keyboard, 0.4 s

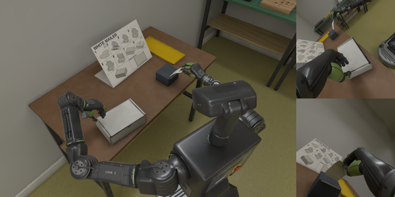R 212 954 1049, -69 43 59, -33 -90 28, 0, tips 15 44 123, 21 54 125, 4 55 125, -12 49 121, -27 52 109. L -256 951 689, 4 100 -4, -76 0 -65, 24, tips 15 -27 124, 21 -66 126, 4 -66 125, -12 -67 122, -27 -69 109. Base. Camera 1984, 0 76 65, 100 0 0

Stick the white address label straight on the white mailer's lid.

R> a39 r8 s37 e1 little 0 -1 0 L> x1
